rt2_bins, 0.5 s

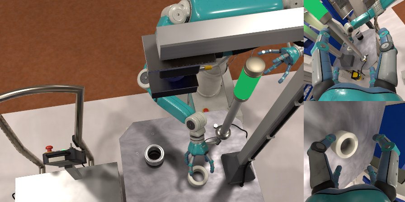R 691 -278 102, 67 0 -74, 52 -71 47, 108, tips 0 -60 123, 60 0 123, 0 61 123, -60 0 123. L 372 75 305, 35 -92 -18, -91 -38 17, 126, tips 0 73 123, 73 0 123, 0 -73 123, -73 0 123. Camera 1054 -519 1537, -44 6 -90, 16 99 -2

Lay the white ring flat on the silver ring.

0 135 128 111 129 152 128 37 128 128 128 128 128 128 128 128 128 128 128 128 128 128 128 128 128 128 0 128 128 128 128 128 128 128 128 128 128 128 128
